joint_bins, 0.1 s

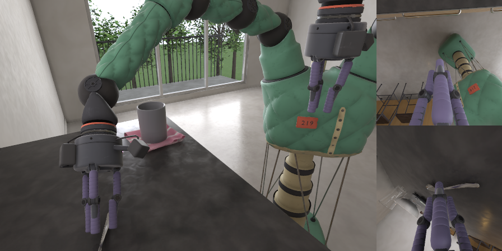R joints 32 60 -1 59 36 35 0, 741 -458 37, 60 29 -74, -67 -32 -67, 30. L joints -34 40 8 89 -20 56 27, 488 -106 186, 0 0 -100, -35 -94 0, 19. Torso joints 325. Camera 947 -228 333, -87 -28 -41, -29 96 -3

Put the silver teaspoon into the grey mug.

128 129 128 127 129 128 127 76 128 128 128 128 128 128 128 48 128
